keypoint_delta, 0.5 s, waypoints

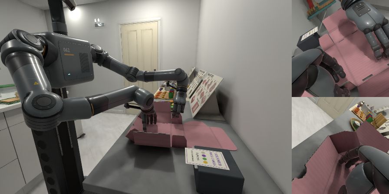R 1 345 677, 1 100 2, 24 -2 97, 91, tips 17 -7 123, 28 99 125, 6 102 124, -17 99 121. L 166 299 734, -14 99 2, 19 0 98, 22, tips 17 -28 124, 25 -66 125, 6 -67 125, -13 -40 67. Base. Camera 362, -1 25 97, 100 2 0

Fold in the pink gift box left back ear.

R500510498498499502496502494t501500501i500500500m500497501r500500500 L501502499497501489502501511t500494500i500508500m500507500r500501500 B500500500
